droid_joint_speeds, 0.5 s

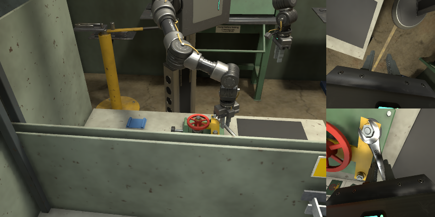R joints 73 27 -96 70 -72 -9 145, 573 -260 107, 0 1 -100, 22 98 1, 19. L joints 116 10 -126 98 -56 22 -126, 537 120 329, 0 0 -100, -85 53 0, 33. Torso joints 905. Camera 1296 -1086 1019, -67 44 -60, 57 82 -4

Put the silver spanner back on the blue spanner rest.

[0.00, 0.01, 0.00, 0.02, 0.00, -0.01, 0.00, 1.00, 0.00, 0.00, 0.00, 0.00, 0.00, 0.00, 0.00, 0.70, 0.000]
